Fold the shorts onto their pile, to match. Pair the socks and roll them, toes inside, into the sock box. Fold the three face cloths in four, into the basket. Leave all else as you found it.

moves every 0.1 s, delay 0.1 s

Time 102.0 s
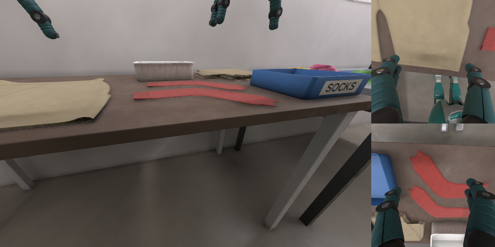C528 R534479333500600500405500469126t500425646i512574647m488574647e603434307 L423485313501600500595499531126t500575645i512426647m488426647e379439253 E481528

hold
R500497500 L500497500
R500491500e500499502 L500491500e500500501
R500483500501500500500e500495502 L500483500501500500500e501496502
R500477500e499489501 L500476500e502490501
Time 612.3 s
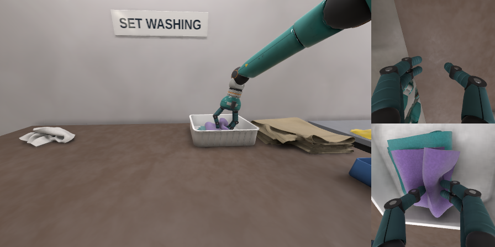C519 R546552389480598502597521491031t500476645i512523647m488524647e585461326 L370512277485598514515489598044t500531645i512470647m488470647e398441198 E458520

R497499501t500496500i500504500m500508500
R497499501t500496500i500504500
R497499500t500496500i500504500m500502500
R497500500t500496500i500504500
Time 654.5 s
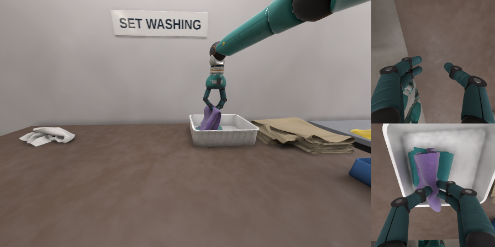C519 R534528394500600500600500504006t500490643i512513645m488514646e569456329 L370512277485598514515488598044t500531645i512470647m488470647e398441198 E458520

R483492500
R482494500
R482495499
R486496499
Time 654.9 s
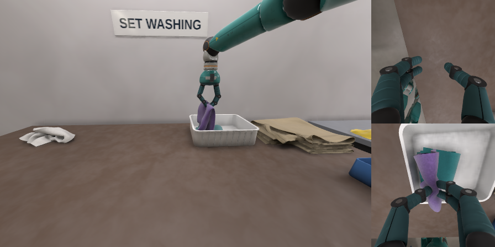C519 R526525394500600500600500504006t500490643i512513645m488514646e563456330 L370513277485598514515489598044t500531645i512470647m488470647e398441198 E458520

R490497499
R495500500
R499503500
R501507500
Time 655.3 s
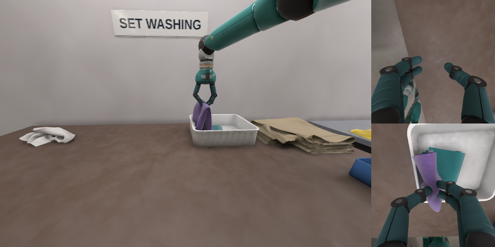C519 R524525394500600500600500504006t500490643i512513645m488514646e561456330 L370513277485598514515489598044t500531645i512470647m488470647e398441198 E458520

R501509500
R500509500
R501509500
R504509500
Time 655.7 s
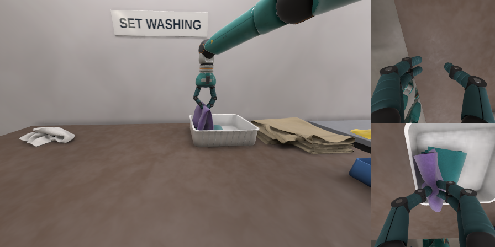C519 R524529394500600500600500504006t500490643i512513645m488514646e561458330 L370513277485598514515488598044t500531645i512470647m488470647e398441198 E458520

R508508500
R511507501
R513507501
R513508500
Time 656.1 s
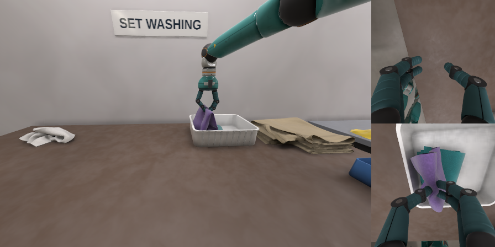C519 R528532394500600500600500504006t500490643i512513645m488514646e564459330 L370512277485598514515488598044t500531645i512470647m488470647e398441198 E458520

R512508500
R512507501
R512507501
R509506500
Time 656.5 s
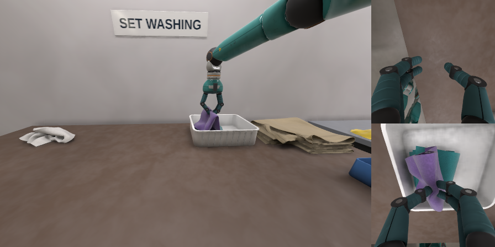C519 R534535394500600500600500504006t500490643i512513645m488514646e568460330 L370513277485598514515488598044t500531645i512470647m488470647e398441198 E458520

R506503500
R503501500
hold
hold
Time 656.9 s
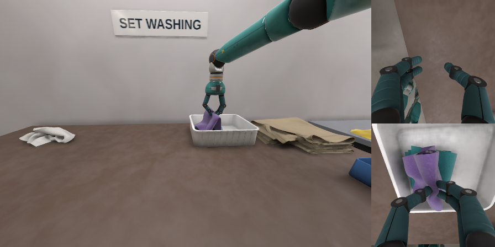C519 R535536394500600500600500504006t500490643i512513645m488514646e569460330 L370513277485598514515488598044t500531645i512470647m488470647e398441198 E458520

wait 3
R503500500
R507500501
R512500501
R514500500
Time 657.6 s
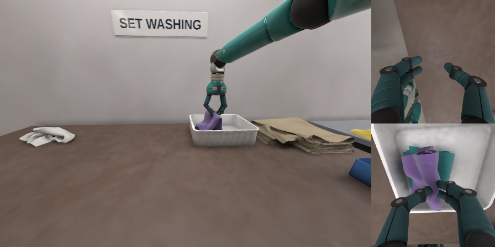C519 R538536395500600500600500504006t500490643i512513645m488514646e571460330 L370513277485598514515488598044t500531645i512470647m488470647e398441198 E458520

R514500500
R513500501
R511502501
R510505501
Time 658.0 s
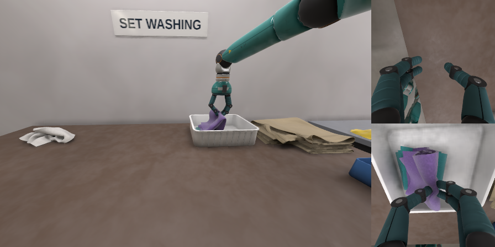C519 R544537395500600500600500504006t500490643i512513645m488514646e574460329 L370512277485598514515488598044t500531645i512470647m488470647e398441198 E458520

R508508500
R507510500
R505509500
R504506501
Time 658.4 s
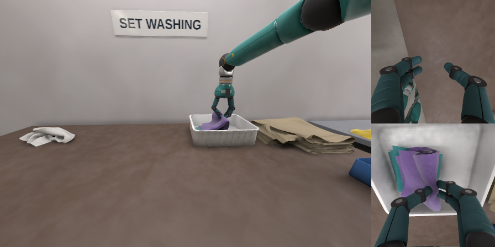C519 R547540395500600500600500504006t500490643i512513645m488514646e576461329 L370513277485598514515489598044t500531645i512470647m488470647e398441198 E458520

R502503500
hold
R500500500
hold
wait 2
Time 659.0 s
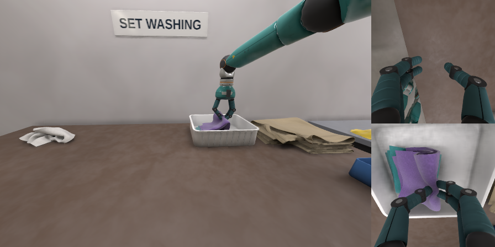C519 R547541395500600500600500504006t500490643i512513645m488514646e576462329 L370512277485598514515488598044t500531645i512470647m488470647e398441198 E458520

R502502500500500502500
R504504500500500504500
R507507500500500504500
R509510500500501504500
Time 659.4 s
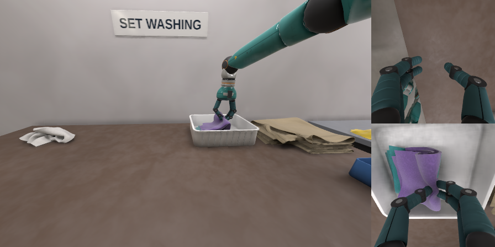C519 R549543395496600500600504504006t500490643i512513645m488514646e578463329 L370512277485598514515488598044t500531645i512470647m488470647e398441198 E458520

R510511501500500505500
R508510501500500505500i500494499
R507510501500500505500
R507510500500500505500
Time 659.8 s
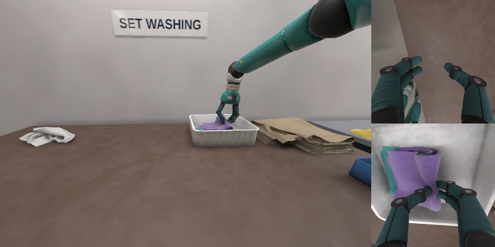C519 R552548395489599500599511504006t500490643i512512646m488514646e581466328 L370513277485598514515488598044t500531645i512470647m488470647e398441198 E458520

R506509500500500505500
R505508501500500505500i500495498m500493498
R504507500500500504500
R503505500500500504500
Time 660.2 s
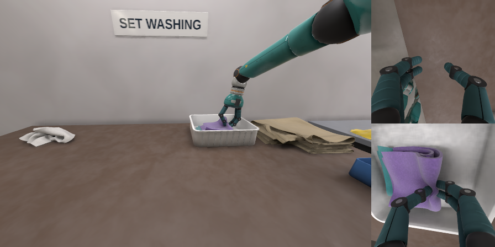C519 R554551395482598500598518504006t500490644i512512646m488513646e583468327 L370513277485598514515488598044t500531645i512470647m488470647e398441198 E458520

Rt500507497i500495498
R501501500
hold
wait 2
Rt500504499i500497499m500495498
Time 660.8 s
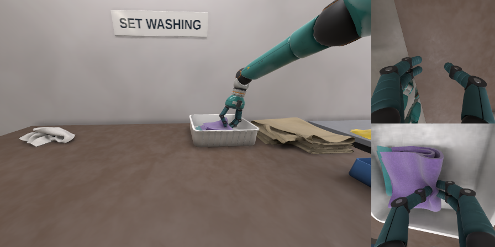C519 R555552395480598500598520504006t500490644i512512646m488513646e584469327 L370512277485598514515488598044t500531645i512470647m488470647e398441198 E458520

Rt500497501i500502501m500500499
R501500500t500493502i500505501m500504500
R503500500t500492502i500506501m500505501
R504499500t500490501i500508501m500507501
R503499500t500495500i500505500m500504500
